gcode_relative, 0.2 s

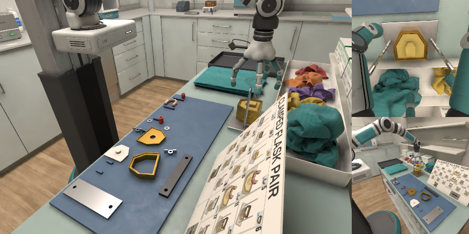R 750 5 178, -1 0 -100, 90 43 0, 136, tips 0 -75 147, 113 -37 129, 44 61 147, -45 62 147, -113 -37 129. Base. Camera 739 -759 496, -31 78 -54, 94 35 -4

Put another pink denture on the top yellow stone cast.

G91 G1 X-30.1 Y2.6 Z24.1 A0.0 B-0.2 C-2.1 S120.2
M100 (thumb) 0.0 2.9 0.1
M100 (middle) -4.5 -5.2 0.0
M100 (ring) 3.7 -5.3 0.0
